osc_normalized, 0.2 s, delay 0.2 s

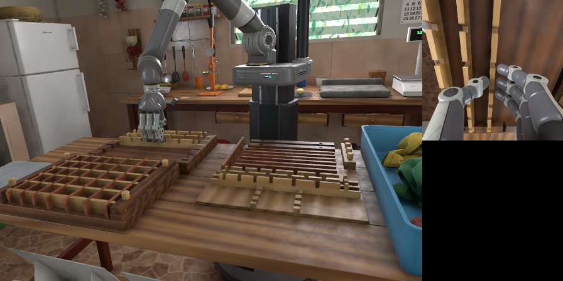R 515 -240 76, 4 1 -100, 96 28 4, 13, tips 0 -19 175, 30 17 178, 0 18 178, -30 17 178. Base. Camera 1355 626 418, -78 -55 -30, -56 82 -6

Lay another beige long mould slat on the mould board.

[0.047, 0.234, 0.090, -0.004, 0.005, 0.000, 0.81, 0.000, 0.000, 0.000, 0.000, 0.000, 0.000, 0.000, 0.000, 0.000, 0.000, 0.000, 0.000, 0.000, 0.000, 0.000]
